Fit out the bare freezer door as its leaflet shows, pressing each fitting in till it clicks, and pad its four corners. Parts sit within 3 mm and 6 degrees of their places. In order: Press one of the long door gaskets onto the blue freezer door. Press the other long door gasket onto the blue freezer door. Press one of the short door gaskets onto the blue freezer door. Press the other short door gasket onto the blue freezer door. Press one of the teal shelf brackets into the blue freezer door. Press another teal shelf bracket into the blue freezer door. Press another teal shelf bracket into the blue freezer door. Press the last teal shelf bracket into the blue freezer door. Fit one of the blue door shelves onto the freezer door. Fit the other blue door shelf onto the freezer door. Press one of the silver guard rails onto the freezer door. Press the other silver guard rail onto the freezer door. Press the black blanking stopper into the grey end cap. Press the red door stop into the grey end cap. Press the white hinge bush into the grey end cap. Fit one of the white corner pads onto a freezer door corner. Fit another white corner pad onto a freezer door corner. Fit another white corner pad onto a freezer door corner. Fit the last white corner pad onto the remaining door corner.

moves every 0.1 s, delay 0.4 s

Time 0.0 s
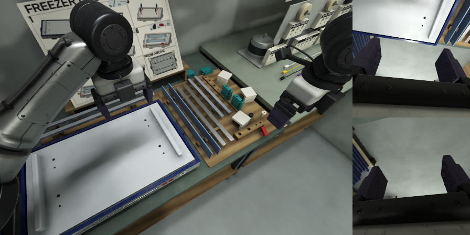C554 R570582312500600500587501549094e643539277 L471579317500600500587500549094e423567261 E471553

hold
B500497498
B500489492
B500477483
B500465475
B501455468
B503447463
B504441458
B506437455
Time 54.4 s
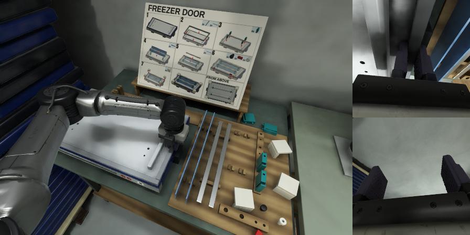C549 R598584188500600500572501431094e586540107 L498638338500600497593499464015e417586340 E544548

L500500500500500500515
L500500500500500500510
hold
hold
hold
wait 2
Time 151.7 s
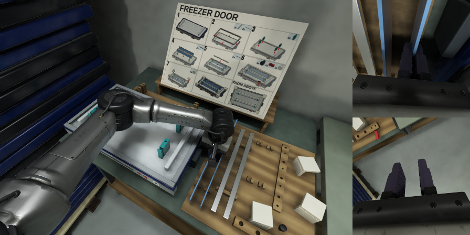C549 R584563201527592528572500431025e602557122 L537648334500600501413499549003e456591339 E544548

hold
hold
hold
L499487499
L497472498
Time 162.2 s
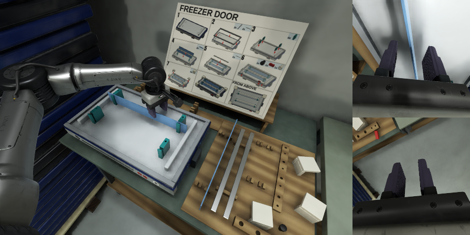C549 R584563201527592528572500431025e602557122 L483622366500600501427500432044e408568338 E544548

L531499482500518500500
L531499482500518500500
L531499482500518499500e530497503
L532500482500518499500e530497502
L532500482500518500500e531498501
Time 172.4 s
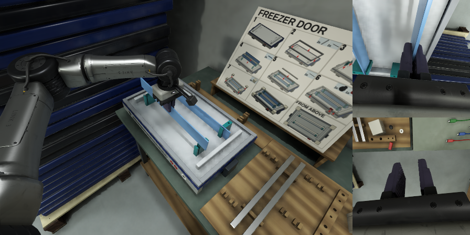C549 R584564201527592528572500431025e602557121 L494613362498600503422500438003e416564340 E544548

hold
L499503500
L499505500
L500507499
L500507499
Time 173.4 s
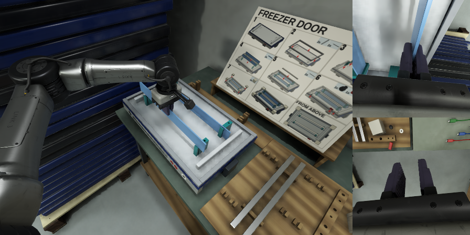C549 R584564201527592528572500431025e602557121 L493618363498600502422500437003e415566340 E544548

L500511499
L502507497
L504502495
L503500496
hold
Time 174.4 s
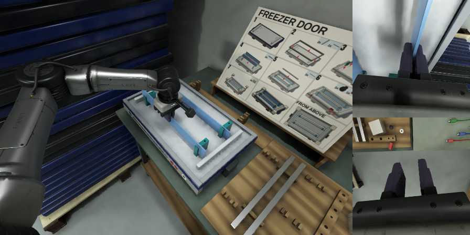C549 R584564201527592528572500431025e602557121 L494626362497600504422500438003e416568340 E544548

L500513499
L500513499
hold
L500508499
hold
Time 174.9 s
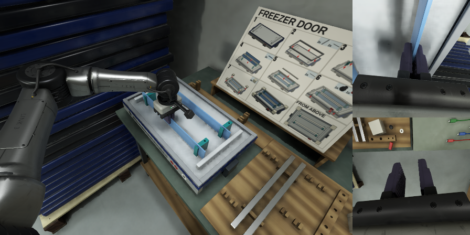C549 R584563201527592528572500431025e602557121 L494630362500600500422500438003e416569340 E544548

hold
L500505499
L500503499500500500514
hold
hold
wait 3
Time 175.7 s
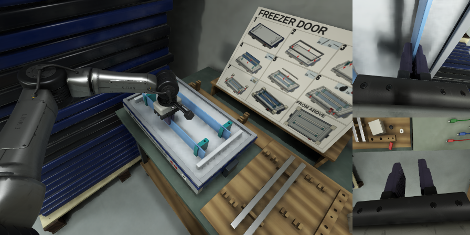C549 R584564201527592528572500431025e602557121 L494631362500600500422500438003e416570340 E544548

hold
hold
L500489500
L501479500500500500527
L504477498500501500500
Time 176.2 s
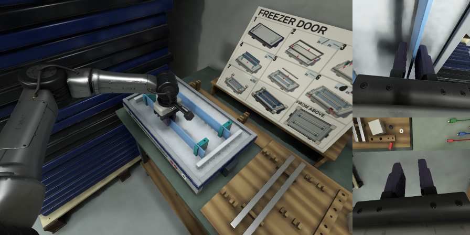C549 R584563201527592528572500431025e602557121 L494632362500600500422500438017e416570340 E544548

L506483496500503500500
L507490495500507500500
L505496496500511500500e506494501
L507498495500515500500e506495501
L509499494500518500500
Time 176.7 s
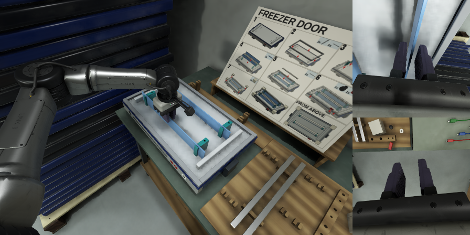C549 R584563201527592528572500431025e602557121 L494625362500600500422500438017e415568340 E544548

L511500493500519500500
L512500492500519500500
L513500491500519500500
L513500492500519500500
L512500492500519500500
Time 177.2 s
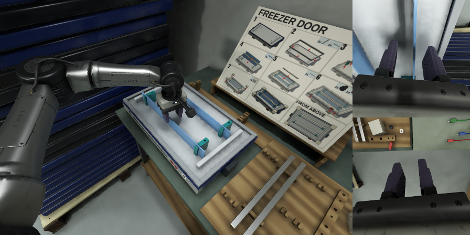C549 R584563201527592528572500431025e602556122 L498622359500600500410500457044e418566341 E544548

L512500492500519500500
L512500492500519500500
L513500492500520500500
L513500492500520500500
L513500491500519500500
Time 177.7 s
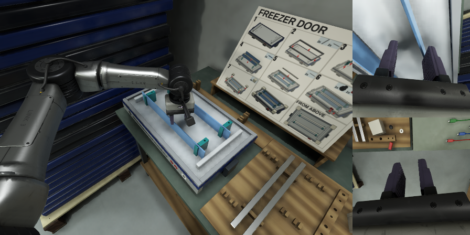C549 R584563201527592528572500431025e602556122 L505622354500600500400500492044e424566342 E544548

L512500491500519500500e513497501
L512500492500519500500e513497501
L513500492500519500500e511497500
L512501492500519500500
L512499492500519500500
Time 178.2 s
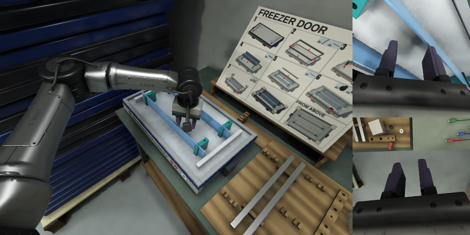C549 R584563201527592528572500431025e602556122 L512621349500600501404500528044e430566342 E544548

L512498492500519499500
L513501491500519500500
L512501491500519500500
L512501492500519500500
L512500492500519500500
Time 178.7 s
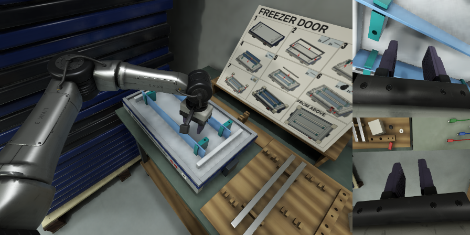C549 R584562201527592528572500431025e602556122 L518621345500600501420499560044e437564343 E544548

L513500492500519500500
L513500492500519500500
L512500492500519500500
L512499491500519500500
L512500492500519500500
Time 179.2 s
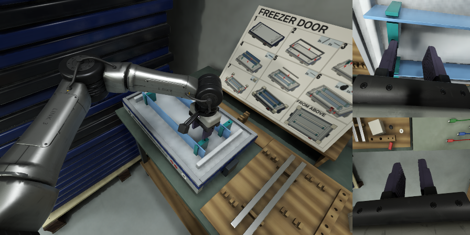C549 R584563201527592528572500431025e602556122 L524621340500600501446499584044e443565342 E544548

L513500492500519500500
L513500492500519500500e513497498
L513500491500519500500
L512500491500519500500
L512500491500519500500
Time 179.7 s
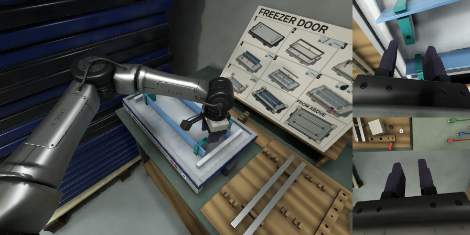C549 R584563201527592528572500431025e602556122 L531621336500600501480499598044e450566342 E544548

L512500492500519500500
L513500492500519500500
L513500492499520500500
L512500492499519500500
L512500491500519500500
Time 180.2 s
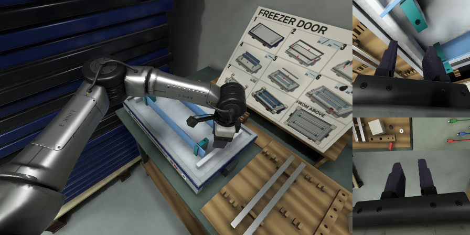C549 R584563201527592528572500431025e602556122 L537622331500600501516499599044e457566341 E544548

L513500491501519500500
L513500492500519500500
L512500492500519500500
L512500492500519499500
L512501492500519499500
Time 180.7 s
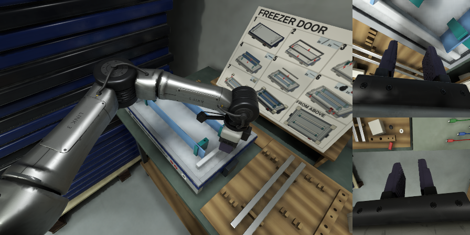C549 R584563201527592528572500431025e602556122 L544622327500600500550500587044e464567339 E544548

L512501492500519500500
L513501492500519500500
L513502491500519500500e514497494
L512502491500519500500e514498494
L512501492500519500500
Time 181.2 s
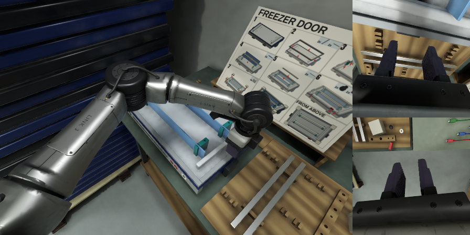C549 R584563201527592528572500431025e602556122 L550622323501600500577499563044e471568337 E544548

L512503492500519500500
L513503492500519500500
L513503491500520500500
L513502491500520500500
L512503492500519500500
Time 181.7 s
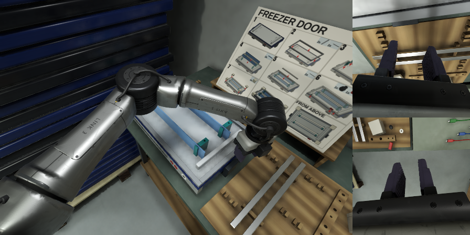C549 R584564201527592528572500431025e602557121 L557623318500600500595500532044e478568334 E544548

L512504492500519500500
L512504492500519500500
L513504492500519500500
L513504492500519500500
L512504492500519499500
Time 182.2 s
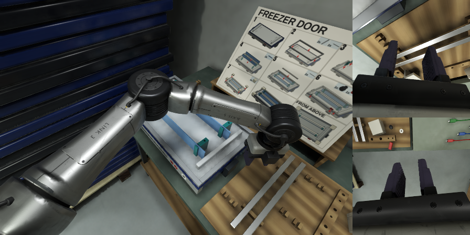C549 R584563201527592528572500431025e602557122 L563624314500600500600500499044e485570330 E544548

L512505491500519499500
L512505492500519500500
L512504492500519500500
L510503494500519500500
L508503495500518500500
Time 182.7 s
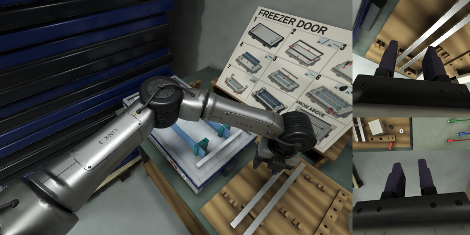C549 R584563201527592528572500431025e602557122 L571626310500600499592500461044e492572326 E544548

L505503496500516500500
L505504496500514500500
L507509496500508500500
L509513494500503500500
L506510495
